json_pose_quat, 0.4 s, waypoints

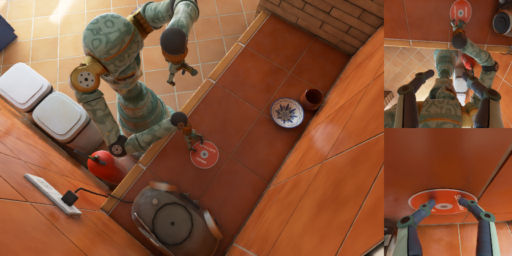R 476 -66 12, 55 -3 -83, 4 100 0, 30, tips 0 -22 97, 0 19 97. L 359 -16 382, 0 0 -100, 0 -100 0, 36, tips 0 24 96, 0 -23 97. Camera 648 -319 1093, -21 26 -94, 80 60 -1
{"right": {"position": [0.476, -0.066, 0.012], "rotation": [0.290, 0.020, 0.957, -0.008], "gripper": 0.030, "thumb": [0.000, -0.022, 0.097], "index": [0.000, 0.019, 0.097]}, "left": {"position": [0.359, -0.016, 0.382], "rotation": [0.000, -1.000, 0.001, -0.001], "gripper": 0.036, "thumb": [0.000, 0.024, 0.096], "index": [0.000, -0.023, 0.097]}}

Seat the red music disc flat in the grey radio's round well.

{"right": {"position": [0.418, -0.048, 0.034], "rotation": [0.263, 0.001, 0.963, 0.063], "gripper": 0.035, "thumb": [0.000, -0.019, 0.097], "index": [0.000, 0.025, 0.098]}, "left": {"position": [0.391, -0.024, 0.316], "rotation": [-0.008, -0.998, 0.055, -0.044], "gripper": 0.037, "index": [0.000, -0.024, 0.097]}}
